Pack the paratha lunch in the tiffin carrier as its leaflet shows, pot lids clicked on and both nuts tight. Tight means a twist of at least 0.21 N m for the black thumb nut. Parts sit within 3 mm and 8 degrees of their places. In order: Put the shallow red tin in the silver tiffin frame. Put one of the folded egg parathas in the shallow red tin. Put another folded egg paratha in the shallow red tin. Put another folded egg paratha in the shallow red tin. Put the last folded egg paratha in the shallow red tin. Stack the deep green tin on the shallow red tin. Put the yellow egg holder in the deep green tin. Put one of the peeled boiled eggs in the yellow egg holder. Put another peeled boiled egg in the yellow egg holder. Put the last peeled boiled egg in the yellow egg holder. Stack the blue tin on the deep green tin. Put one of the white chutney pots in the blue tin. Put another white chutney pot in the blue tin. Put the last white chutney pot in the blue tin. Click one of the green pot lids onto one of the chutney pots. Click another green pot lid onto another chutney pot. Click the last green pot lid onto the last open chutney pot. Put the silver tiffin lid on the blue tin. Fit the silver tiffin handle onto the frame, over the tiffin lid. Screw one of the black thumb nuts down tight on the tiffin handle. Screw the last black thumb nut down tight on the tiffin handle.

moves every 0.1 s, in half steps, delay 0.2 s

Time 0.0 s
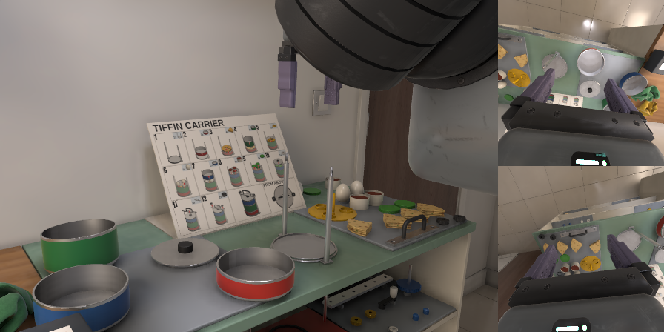C513 R607533482499600500420499440094e673452452 L527518438499600500420500440094e486430375

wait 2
R502500502
R505502505500502502500
R508502511499506504500e509508495
R510504515499506504500e511508494
R513504516499508506500e515514494
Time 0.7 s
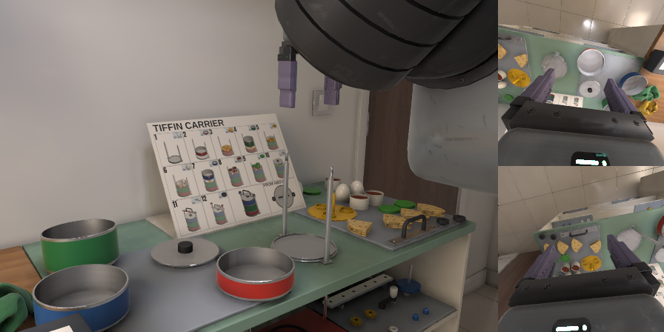C513 R608533483498600499418498442094e675453451 L527518438499600500420500440094e486430375

R517508520497510508500e519520493
R519510521497510508500e519524491
R520514523497510508500e519528491
R522518525496510511500e521532493
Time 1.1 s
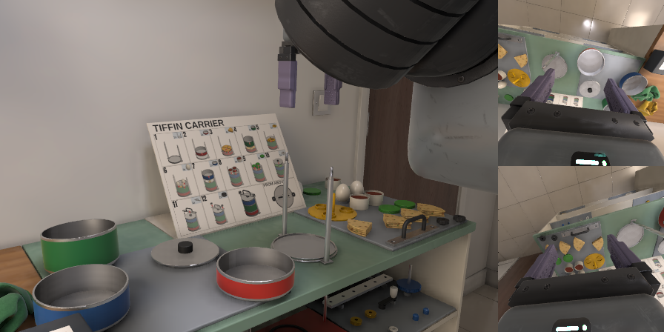C513 R612535488492600498415492448094e679457450 L528518438500600500420500440094e486430375

R522522527496512513500e521534495
R520526527496512513500e519538495
R520532525494510513500e516544498
R518538526494510513500e512546500
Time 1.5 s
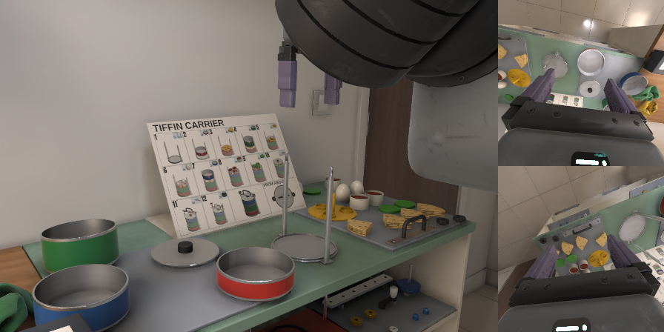C513 R617540494482598495412482456094e683465448 L528518438500600500420500440094e486429376

R514542526494508511500e509548505
R510548525494506511500e503550510
R505552523494506511500e501550510
R501554522494504511500e496548515
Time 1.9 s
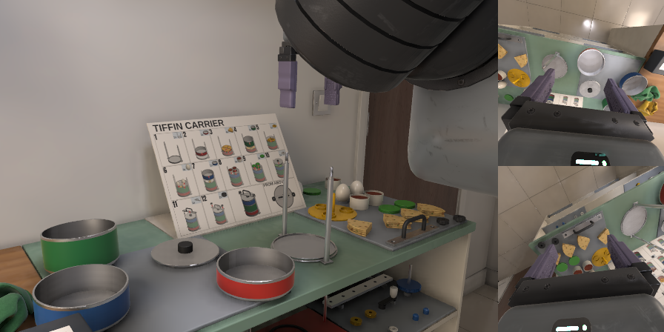C513 R620549499473596491412471463094e685476449 L528517438500600500420500440094e486430375

R497556521493500509500e490548518
R491556522495498507500
R490560518494498503500
R487554522496496503500e476538526
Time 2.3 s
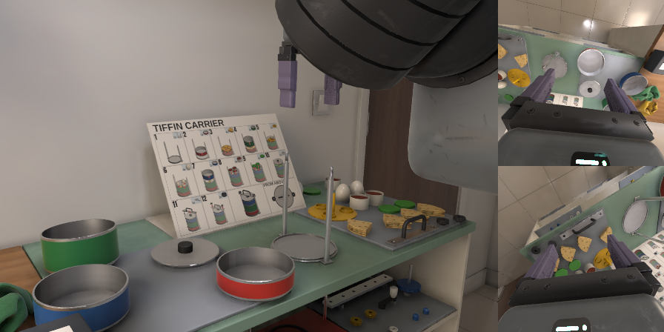C513 R619562504466593486414463465094e683487453 L527518438499600500420499440094e486430375

R485552524498494500500e470526531 Le498498502
R483546525500492498500e468516531
R486546528501490496500e461514536
R489540532501490494500e459508536
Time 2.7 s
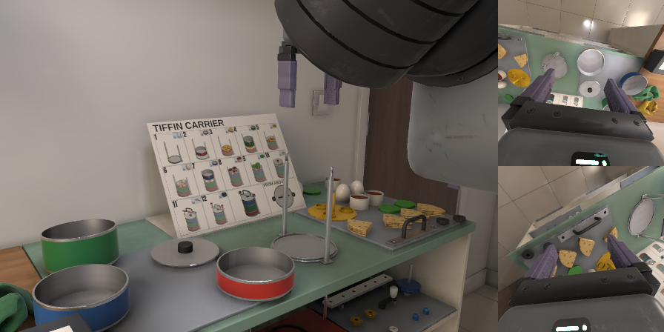C513 R616573509465592483416461463094e677493459 L528518438499600500420499440094e486430376

R493532533503490492500e460500532
R499518536507490491500e464496530
R506512540508490489500e466488527
R510508541508490487500e463484526
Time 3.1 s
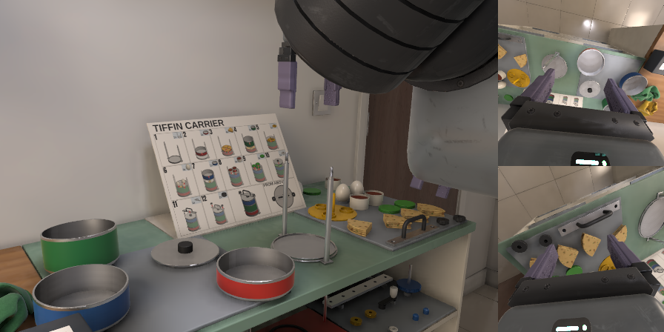C513 R614580516472594482417467455094e668494467 L528517438499600500420500440094e486430375

R512498543508490487500e463482524
R517492544510492486500e469478521
R521486545510494486500e472476516
R523482545510494486500e472476514
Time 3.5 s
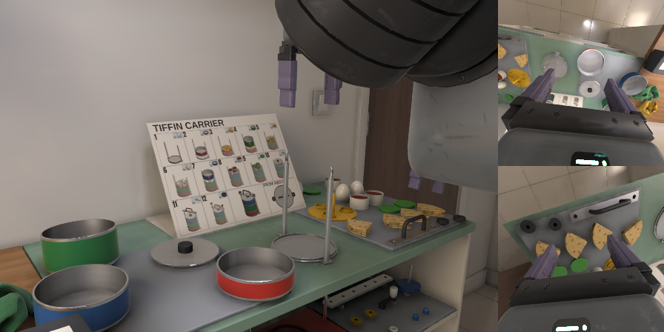C513 R617580526482598487418478447094e660490472 L527518438499600500420499440094e486429376

R523476543510494486500e478478513
R524476539510496488500e481476507
R523476535508496489500e487478506
R520476529509496491500e485480506
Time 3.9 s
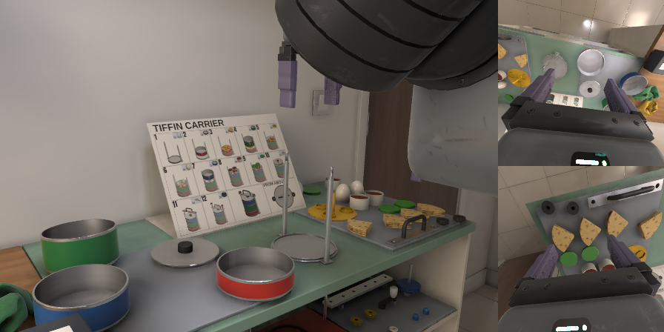C513 R622575535492600494419490443094e655485475 L527518438499600500420500440094e487430375

R516480524507498493500e488482504 Le498494502
R513486518505500493500
R510490511503500495500
R505492507
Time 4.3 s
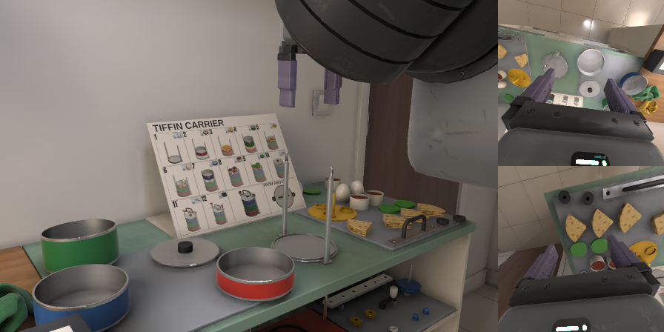C513 R626571541498600499419498441094e652481476 L527518438499600500420499440094e486430376

hold
R500500500
hold
hold
L498504500500494500500
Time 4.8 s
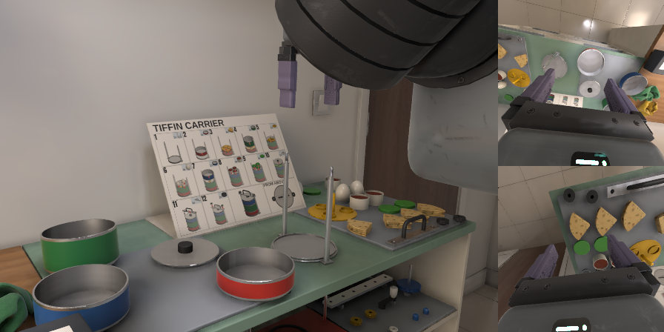C513 R627570542499600500419499441094e652481476 L527518438499600500420500440094e486429375

L496508499500488500497
L492510497500482500500
L488512498500478500494
L486516498500472500505
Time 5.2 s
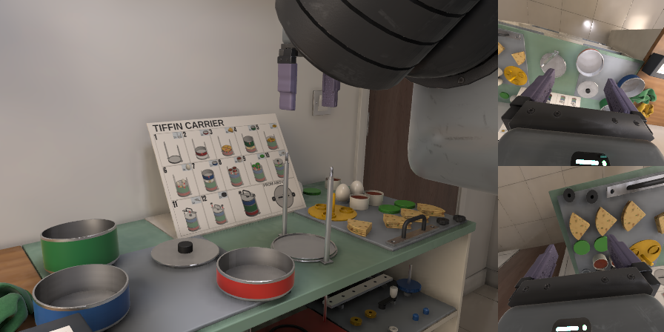C513 R627570542499600500419499441094e652481476 L527519438500600500425499434093e485431376

L486520498500466500497
L486520498500464500500
L484520498500464500494
L483520496500464500500
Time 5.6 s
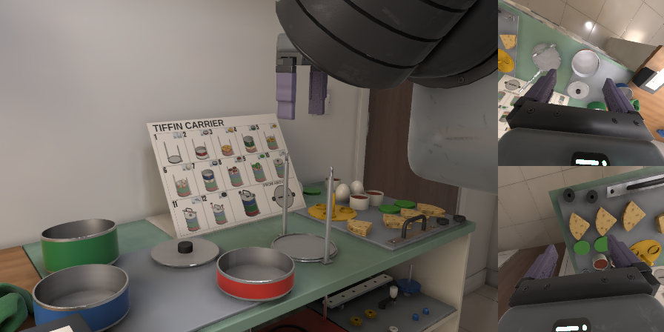C513 R627570542499600500419499441094e652481476 L523523438500600500444500417086e481434377

L483520494500462500497
L483520496500462500500
L483520496500464500497
L483522496500464502500
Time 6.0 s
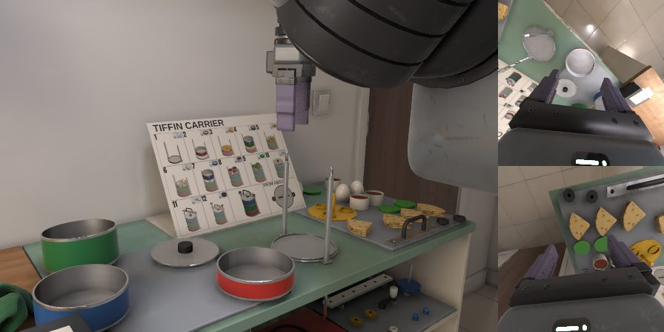C513 R627570542499600500419499441094e652481476 L519528437500600499470499405079e477438377

L483524496500464502497
L483522496500464500500
L483520496500464500497
L484520498500464500500
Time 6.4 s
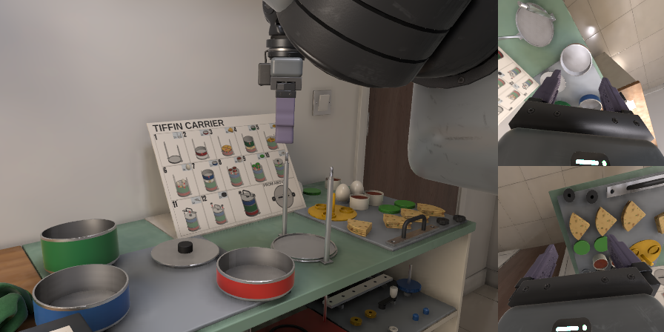C513 R627570542499600500419499441094e652481476 L515533436500600499498499400073e473442378

L486522498500462500497
L484522498500462500500
L481522497500464500497
L481522497500464500500
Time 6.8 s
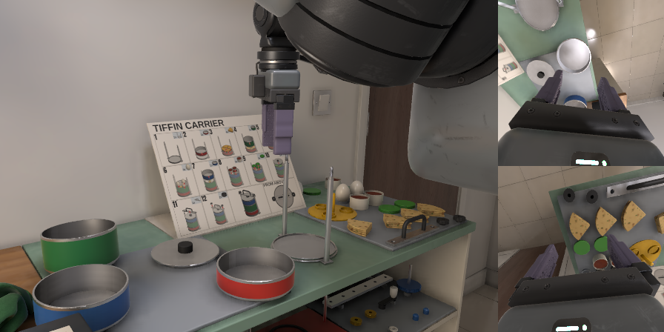C513 R627570542499600500419499441094e652481476 L512537436500600499527499404067e469447378

L483522496500464500500
L483522496500464500500
L483522496500464500494
L483520496500464500500
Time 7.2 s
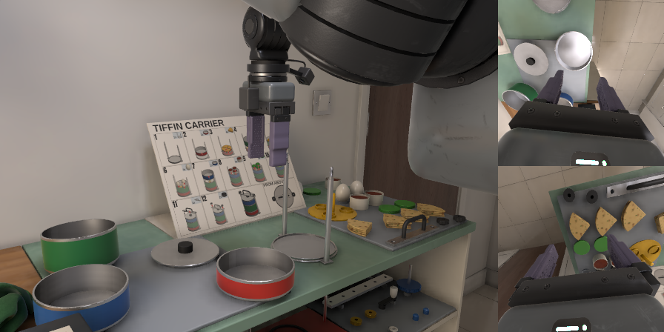C513 R627570542499600500419499441094e652481476 L507542435500600499553499415064e465451378

L483520496500462500500
L485522496500462502500e489512496
L485522496500464502495
L485520496500464500500
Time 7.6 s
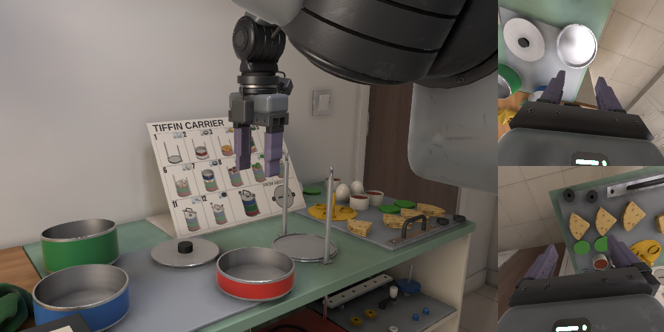C513 R627570542499600500419499441094e652481476 L504547434500600499575499434058e462455377

L483518496500464500496e489508494
L481520497500464500500e491504493
L481520497500462500500
L483522496500462500500
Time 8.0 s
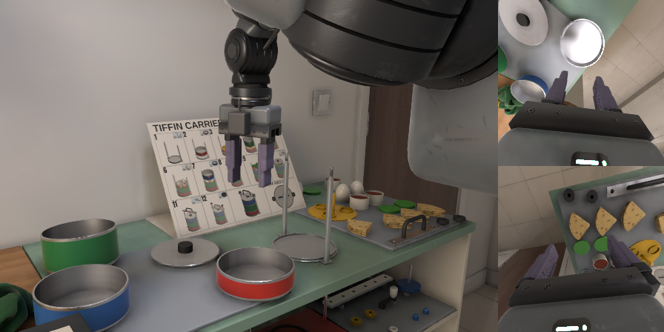C513 R627570542499600500419499441094e652481476 L500552433500600499590499457049e460458376

L485522496502464500495
L485522496500464500500
L483522496500464500496
L484526498500464502500
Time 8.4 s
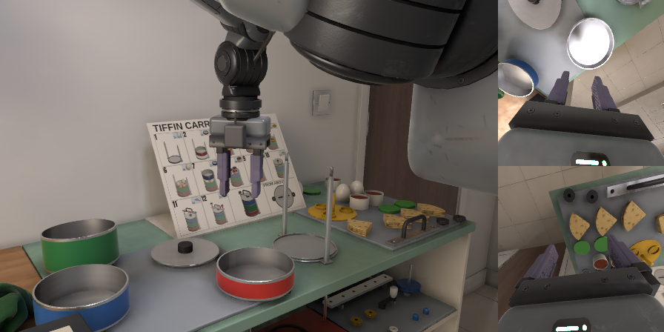C513 R627570542499600500419499441094e652481476 L496557432501600499599499485044e457462375

L484532498500462500497
L486542500500462500500
L486552500500464500496
L490558499500466500500
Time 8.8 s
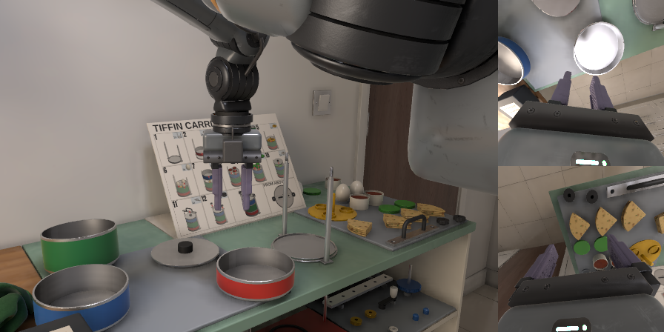C513 R627570542499600500419499441094e652481476 L492564432501600500599499514037e455468375

L490560499500466500500
L490556499500472502500e499532506
L490548499500478502497e499526504
L494534501502482500500e498522502
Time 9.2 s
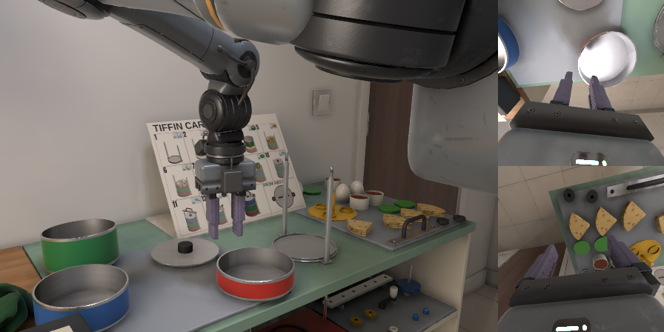C513 R627570542499600500419499441094e652481476 L490577432500600499592500538033e454477376

L494522503502488500500
L496512503500494500500
hold
hold
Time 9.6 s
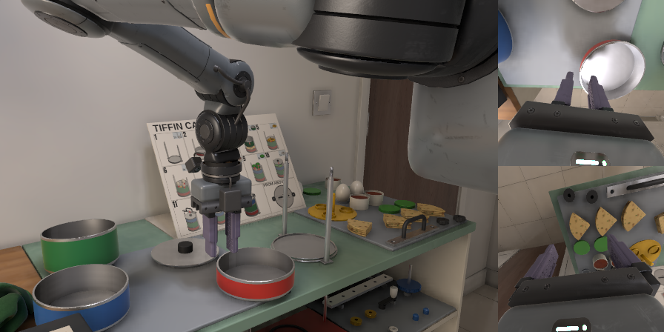C513 R627570542499600500419499441094e652481476 L489583432500600500588500547030e454481377

hold
L500510500
L500522500500500500503
L500534500
L500540500500500500497
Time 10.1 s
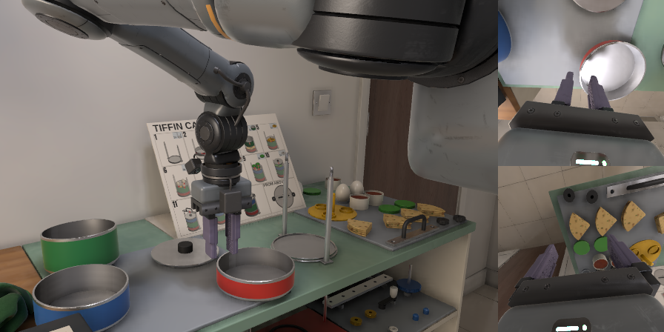C513 R627570542499600500419499441094e652481476 L489584432501600500588500547030e454482377

L500540498
L500538500502500500493
L500532500
L500522500
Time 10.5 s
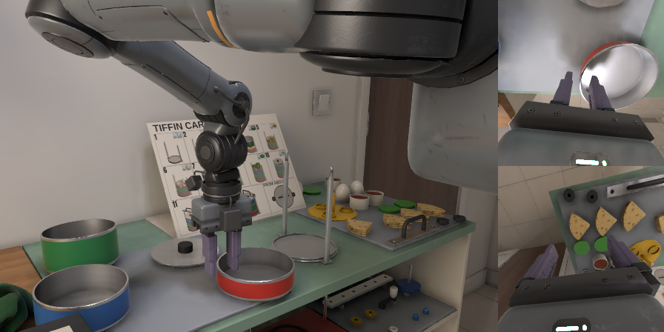C513 R627570542499600500419499441094e652481476 L489593432501600500588500547033e455488378

L500512500
hold
hold
L500498500500500500469
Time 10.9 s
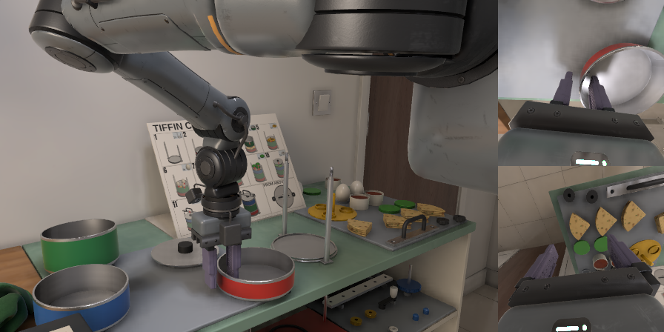C513 R627570542499600500419499441094e652481476 L489597432501600500588499547033e455490379

hold
hold
hold
hold
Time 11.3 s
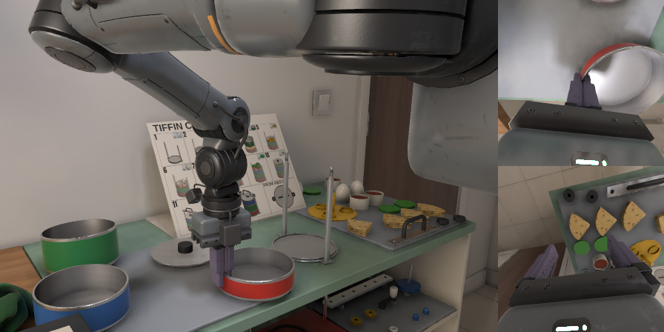C513 R627570542499600500419499441094e652481476 L489597432501600500588499547004e455490379

hold
L500490502
L501478504
L503476518500500500500
L503480534
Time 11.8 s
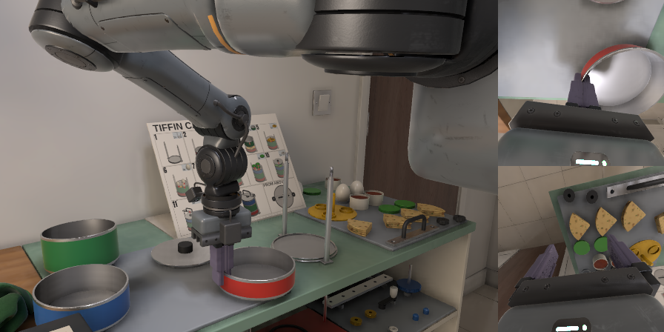C513 R627570542499600500419499441094e652481476 L489595432500600500588500547004e455488379

L505488550
L505496560
L505500564
L508500566
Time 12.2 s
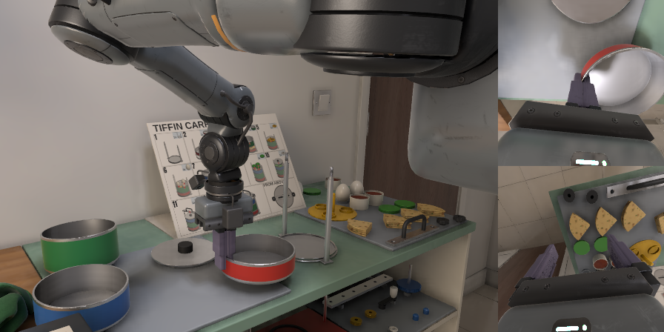C513 R627570542499600500419499441094e652481476 L489592442500600500588500547004e461488385

L514502567
L518502566
L523500559
L528500551
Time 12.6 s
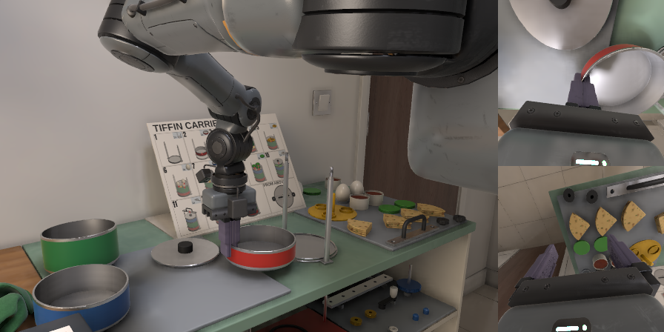C513 R627570542499600500419499441094e652481476 L492593457500600499588500547004e472491394

L528502540
L525502531
L519500521
L516500516
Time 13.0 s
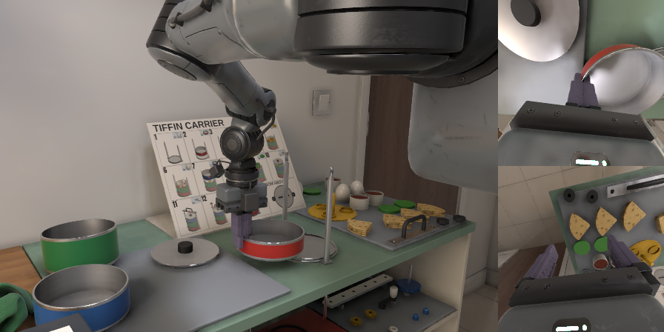C513 R627570542499600500419499441094e652481476 L498593466500600500588500547004e484493401

hold
hold
L500498500
hold
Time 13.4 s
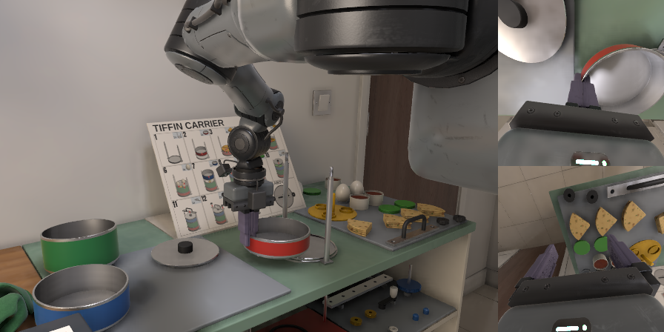C513 R627570542499600500419499441094e652481476 L500593468500600500588500547004e487494402

L502498502
L509500505
L515500508
L522500511
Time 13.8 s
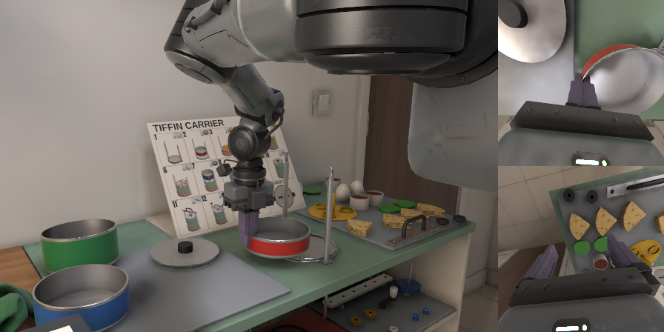C513 R627570542499600500419499441094e652481476 L501593468500600500588500547004e488494402

L528500514
L537500519
L541500520
L541500520
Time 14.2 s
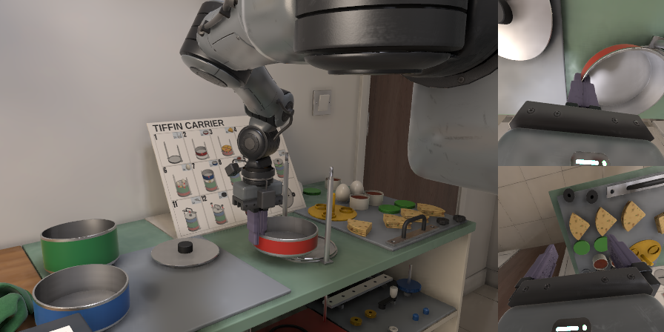C513 R627570542499600500419499441094e652481476 L508594471500600500588500547004e494495405

L537500521
L531500518
L522502513
L511504506502500498500
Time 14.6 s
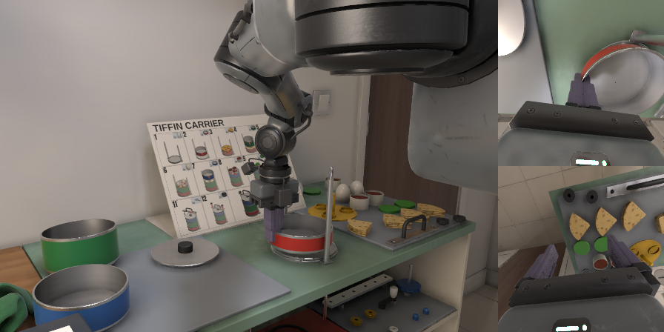C513 R627570542499600500419499441094e652481476 L516594476500600500588500547004e506498407

L504506501
hold
hold
hold
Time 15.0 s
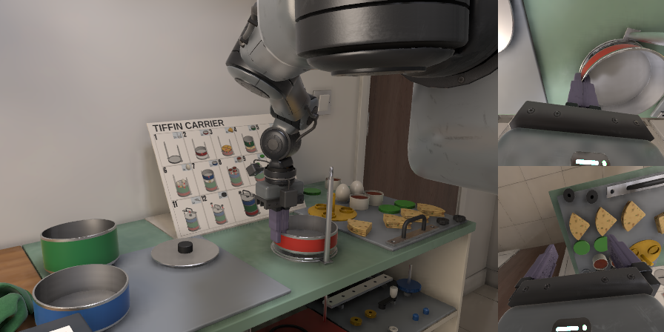C513 R627570542499600500419499441094e652481476 L517595476501600500588499547004e507499407

hold
L503498493500488500500
L506496487500476500500
L508496487500474498500
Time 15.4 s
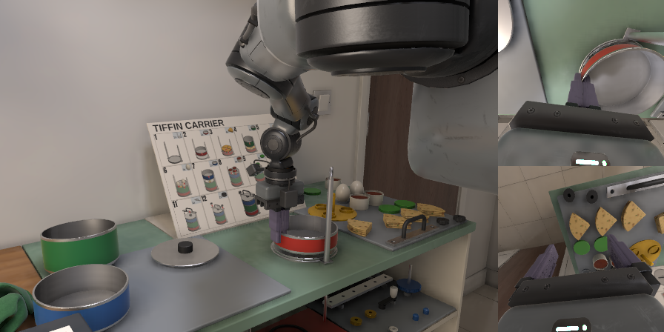C513 R627570542499600500419499441094e652481476 L518595476500600500586499551004e506499407

L508498489500474498500
L512500488500472498500
L512500488500472500500
L513500490500474500500
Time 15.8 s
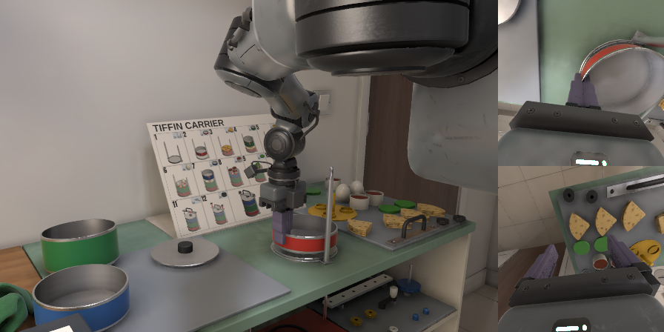C513 R627570542499600500419499441094e652481476 L520595473501600500573499568004e502499406

L513500490500474498500
L513500490500474498500
L511500492500474500500
L509500495502484500500
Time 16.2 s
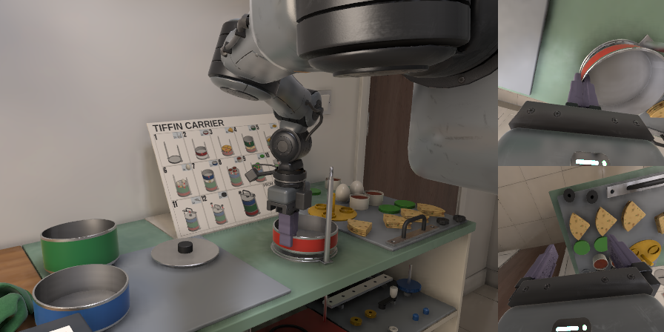C513 R627570542499600500419499441094e652481476 L523595470501600500558500582004e500500406

hold
hold
hold
L501502504
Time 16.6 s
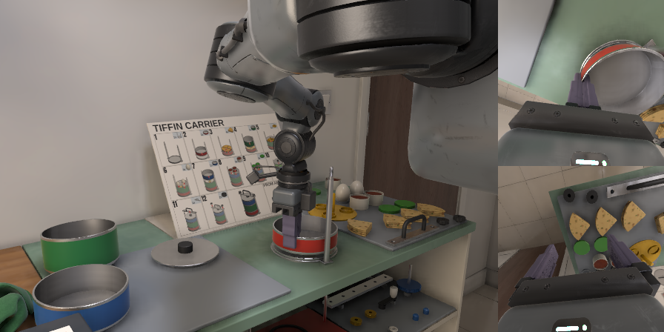C513 R627570542499600500419499441094e652481476 L524595469501600501552499585004e499501405

L501504506
L501504506
L501504504
L500506500
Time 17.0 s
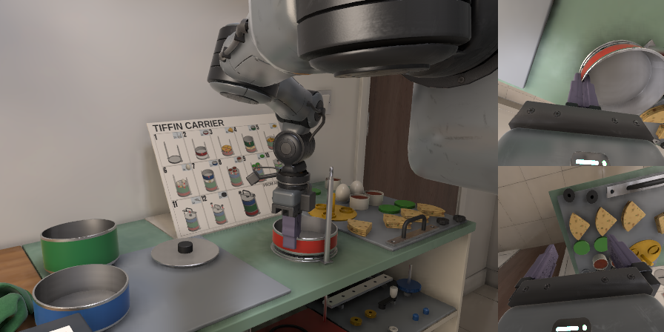C513 R627570542499600500419499441094e652481476 L524596470501600500552499585004e500501406

L498506500
L498506500
L500506502
L500504502
